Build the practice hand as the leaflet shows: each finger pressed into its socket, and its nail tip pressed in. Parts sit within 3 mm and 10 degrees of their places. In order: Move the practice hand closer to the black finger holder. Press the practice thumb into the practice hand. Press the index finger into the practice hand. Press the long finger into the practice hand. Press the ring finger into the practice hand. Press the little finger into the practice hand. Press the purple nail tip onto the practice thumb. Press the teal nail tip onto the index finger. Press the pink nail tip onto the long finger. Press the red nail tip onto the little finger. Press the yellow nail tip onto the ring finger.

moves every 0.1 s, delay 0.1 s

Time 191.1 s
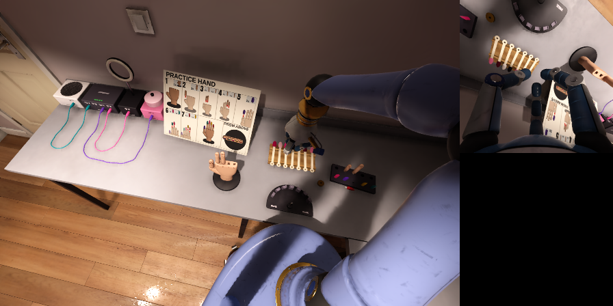C559 R556648346499600501402499518023t500480646i516509646m484510646e570540279 E533559

R563523501500504499500
R564523502500503499500
R564523502500503499500
R564523502500503499500
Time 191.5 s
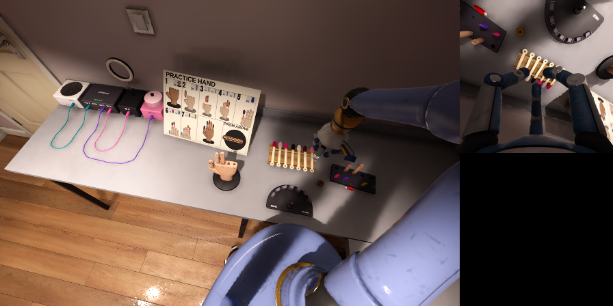C559 R584659347500600501403499524027t500478647i518511647m482511647e583546282 E533559

R563522503500503499500
R561521504500504499500
R557520504500503499500
R552519504500503499500
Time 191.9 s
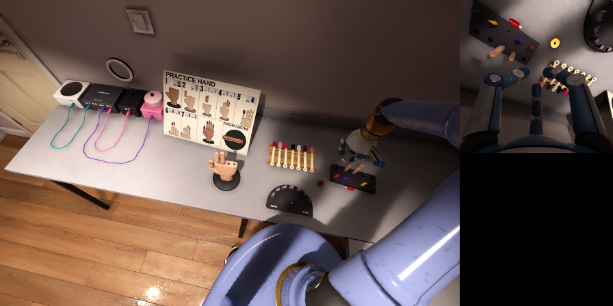C559 R612669349499600500404500528027t500478647i519511647m482511647e596558285 E533559

R543515503
R532511501501502498500
R521506501
R512503501
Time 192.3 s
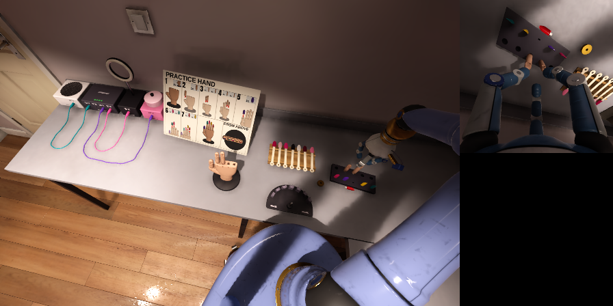C559 R631676350500600499405500532027t500478647i519511647m482511647e605569287 E533559

R505501501
R501500500500500500500
hold
hold
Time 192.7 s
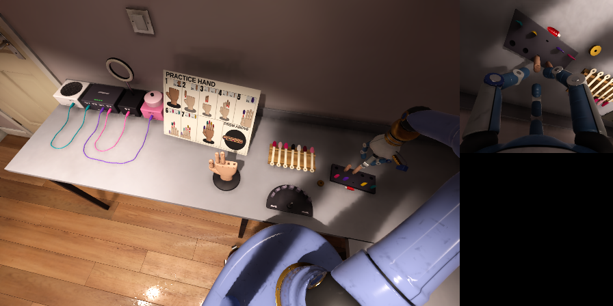C559 R634676350501600500405501532027t500478647i519511647m482511647e606570287 E533559

hold
R499507499500496500500
R498515498500493500500
R498520498500495500500
R499521499
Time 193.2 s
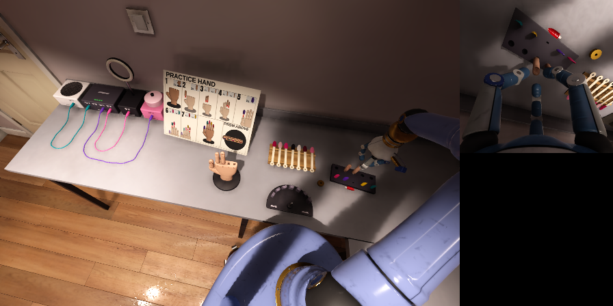C559 R634680350501600500404501527027t500478647i519511647m482511647e607572288 E533559

R499517500
R499511500
R500505500
R500501500
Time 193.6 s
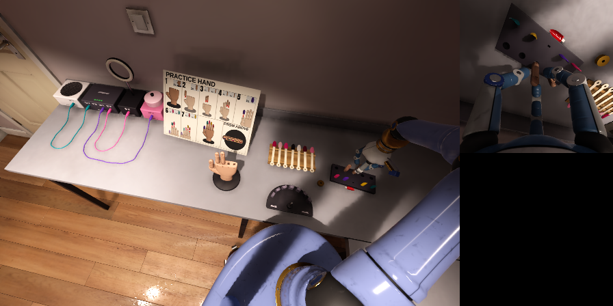C559 R633687349500600500403500525027t500478647i519511647m482511647e608576289 E533559

hold
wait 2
R501500500
R502500500t500504500i497498500m503498500
R502500500t500506500i495497500m505497500
